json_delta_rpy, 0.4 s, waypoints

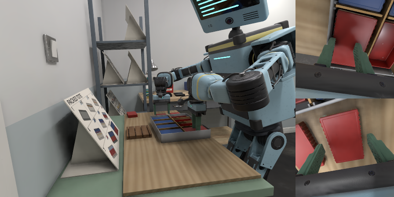R 422 -227 54, 0 0 -100, 100 1 0, 83. L 318 134 62, 0 0 -100, 2 -100 0, 36. Base. Camera 610 909 344, -8 -98 -16, -99 9 -5

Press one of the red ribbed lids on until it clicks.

{"right": {"position": {"x": 0.1, "y": -0.1, "z": -0.2}}, "left": {"position": {"x": 0.1, "y": 0.2, "z": -8.1}, "rotation": {"roll": 0.1, "pitch": 0.0, "yaw": 0.1}}}
